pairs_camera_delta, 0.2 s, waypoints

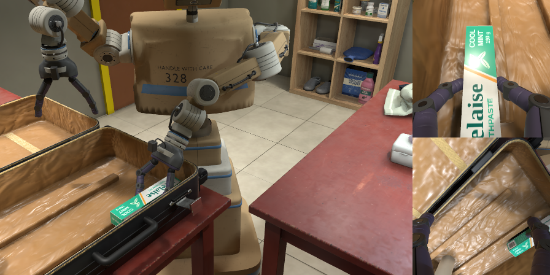R -372 -71 1060, 1 87 49, 100 -6 7, 126, tips 0 -74 146, 0 74 147. L -152 152 1018, -46 88 -6, -77 -37 52, 38, tips 0 26 146, 0 -29 146. Camera 689, -1 -87 -49

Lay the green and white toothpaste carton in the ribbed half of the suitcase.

R: rotation rx=-0.1 ry=+0.0 rz=+0.0 index index_x=+0 index_y=+0 index_z=+0 | L: position x=+1 y=+3 z=+1 rotation rx=+0.0 ry=+0.0 rz=+0.0 grip=-15 thumb thumb_x=+0 thumb_y=-16 thumb_z=-5 index index_x=+0 index_y=+24 index_z=-8
